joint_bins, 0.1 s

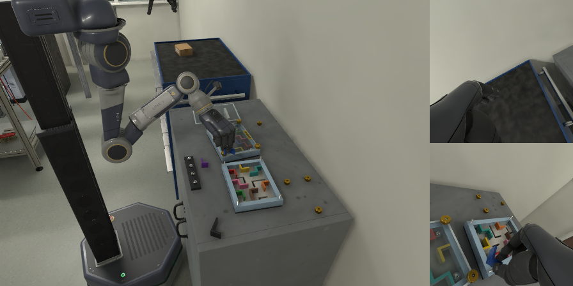R joints -21 -3 29 123 -34 -94 49, 365 -357 90, 6 -9 -99, 40 -91 11, 0, tips 15 40 124, 16 56 126, 7 44 65, -10 41 58, -21 41 53. L joints 79 94 -46 114 90 -98 34, 398 311 383, 0 0 -100, -100 0 0, 96, tips 15 12 123, 21 -106 124, 4 -106 125, -13 -107 122, -28 -104 102. Torso joints 690. Base. Camera 17 -979 643, 36 72 -60, 90 -44 0

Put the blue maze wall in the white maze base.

130 136 130 121 120 124 133 0 128 128 128 128 128 128 128 128 128 128 128 128 128 128 128 128 128 128 128 128 128 128 255 128 128 128 128 128 128 128 128 128 128 128 128 128 128 128 128 128 128 128
